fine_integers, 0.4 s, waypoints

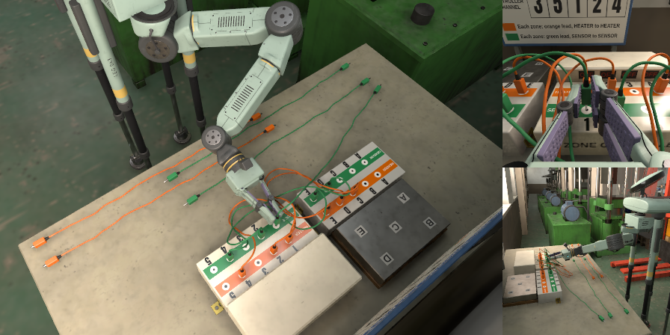R 822 -46 101, 99 0 -15, 0 -100 -1, 13. Base. Camera 1114 -344 1009, -41 32 -86, 60 80 1
82155,-4639,10128,-23801,114,-20360,1309,0,0,0

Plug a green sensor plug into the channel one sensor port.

82144,-4635,9575,-23797,127,-20357,26,1,0,0
